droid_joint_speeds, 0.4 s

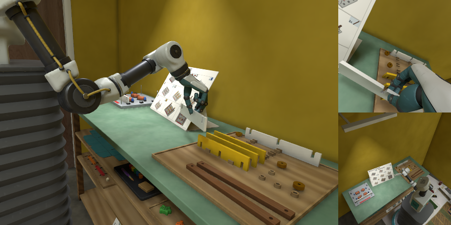R joints 19 12 97 -6 -83 29, 522 -352 919, 0 0 -100, 86 -51 0, 2, tips 15 37 124, 23 55 126, 7 55 125, -10 43 56, -21 38 56. Torso joints 395. Base. Camera -89 -856 1126, 67 69 -27, 73 -68 5

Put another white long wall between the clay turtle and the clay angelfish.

[0.00, -0.01, 0.00, -0.01, 0.00, 0.00, 1.00, 0.000, 0.000, 0.000, 0.000, 0.000, 0.000, 0.000, 0.000, 0.000, 0.000, 0.000, 0.000, 0.000, 0.000, 0.000, 0.000, 0.007, 0.015, 0.072]
